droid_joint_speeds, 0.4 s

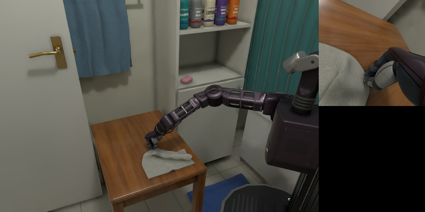R joints 90 10 -118 61 -112 50 -107, 652 -21 513, -4 1 -100, 100 -8 -4, 0, tips 13 26 104, 17 34 102, 4 38 104, -10 38 103, -24 40 92. Torso joints 294. Camera 239 829 1299, 34 -80 -49, -92 -38 -2

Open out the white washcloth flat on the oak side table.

[0.16, 0.08, 0.00, 0.28, -0.06, 0.09, 0.09, 1.00, 0.000, 0.002, -0.002, 0.000, 0.000, 0.000, 0.000, 0.000, 0.000, 0.000, 0.000, 0.000, 0.000, 0.000, 0.000, 0.000]
